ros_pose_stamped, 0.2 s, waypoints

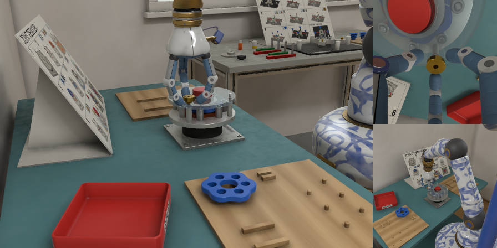R 490 -101 114, 1 0 -100, 11 99 0, 34, tips 0 -25 146, 22 13 146, -22 13 146. Base. Camera 758 666 361, -30 -88 -36, -94 33 -3
pose: {position: {x: 0.4902, y: -0.1006, z: 0.1136}, orientation: {x: 0.058, y: 0.998, z: -0.001, w: 0.006}}
gripper: {position: 0.0343}
thumb: {thumb_x: 0.0000, thumb_y: -0.0250, thumb_z: 0.1463}
index: {index_x: 0.0217, index_y: 0.0125, index_z: 0.1464}
middle: {middle_x: -0.0216, middle_y: 0.0132, middle_z: 0.1459}
base: {forward: 0.0000, left: 0.0000, turn_left: 0.000}

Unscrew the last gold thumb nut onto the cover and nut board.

pose: {position: {x: 0.4906, y: -0.0999, z: 0.1125}, orientation: {x: 0.302, y: 0.953, z: -0.002, w: 0.005}}
gripper: {position: 0.0348}
thumb: {thumb_x: 0.0000, thumb_y: -0.0251, thumb_z: 0.1463}
index: {index_x: 0.0220, index_y: 0.0122, index_z: 0.1471}
middle: {middle_x: -0.0225, middle_y: 0.0131, middle_z: 0.1460}
base: {forward: 0.0001, left: 0.0003, turn_left: 0.000}
